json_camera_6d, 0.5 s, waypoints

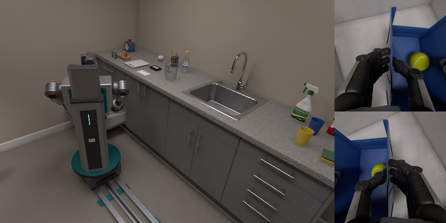R -749 3 2572, -39 38 84, 89 -9 45, 0, tips 0 -10 144, 23 5 147, 0 5 147, -23 5 147. L -887 24 2517, -20 36 91, 95 -17 27, 0, tips 0 7 145, 23 -8 146, 0 -8 147, -23 -7 147. Base. Camera 1679, 8 -85 -51
{"right": {"position": [-0.749, 0.003, 2.572], "rotation": [-0.245, -0.922, 0.301, 0.889, -0.089, 0.450], "gripper": 0.000, "thumb": [0.000, -0.010, 0.144], "index": [0.023, 0.005, 0.147], "middle": [0.000, 0.005, 0.147], "ring": [-0.023, 0.005, 0.147]}, "left": {"position": [-0.887, 0.024, 2.517], "rotation": [-0.255, -0.918, 0.302, 0.946, -0.173, 0.274], "gripper": 0.000, "thumb": [0.000, 0.007, 0.145], "index": [0.023, -0.008, 0.146], "middle": [0.000, -0.008, 0.147], "ring": [-0.023, -0.007, 0.147]}, "base": [0.000, 0.000, 0.000]}

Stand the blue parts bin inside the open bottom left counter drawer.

{"right": {"position": [-0.750, 0.011, 2.576], "rotation": [-0.246, -0.922, 0.301, 0.888, -0.090, 0.451], "gripper": 0.000, "thumb": [0.000, 0.012, 0.131], "index": [0.023, -0.009, 0.140], "middle": [0.000, -0.008, 0.140], "ring": [-0.023, -0.007, 0.141]}, "left": {"position": [-0.887, 0.032, 2.522], "rotation": [-0.256, -0.918, 0.302, 0.947, -0.175, 0.270], "gripper": 0.000, "thumb": [0.000, -0.016, 0.131], "index": [0.023, 0.006, 0.140], "middle": [0.000, 0.006, 0.141], "ring": [-0.023, 0.006, 0.141]}, "base": [0.000, 0.000, 0.000]}
